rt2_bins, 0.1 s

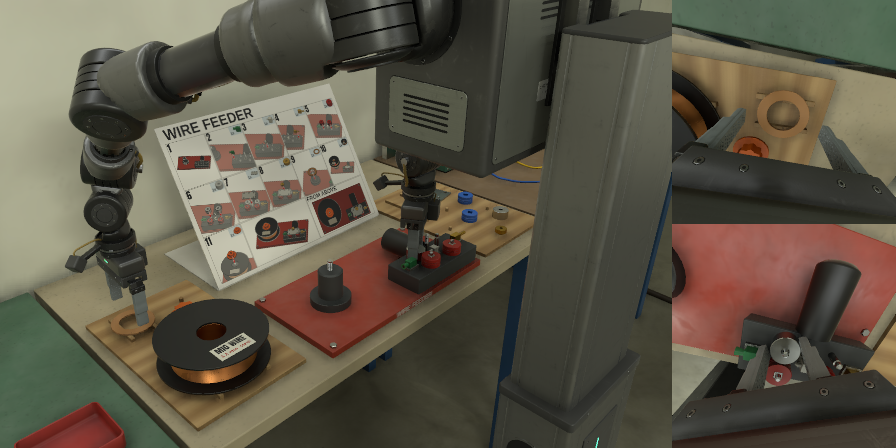R 316 -154 76, 0 0 -100, 49 -87 0, 42. L 573 373 58, 0 0 -100, 100 -3 0, 102. Base. Camera -414 755 731, 65 -61 -46, -69 -73 -1

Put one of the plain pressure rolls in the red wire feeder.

0 128 128 132 128 128 127 156 128 128 128 128 128 128 19 128 128 128
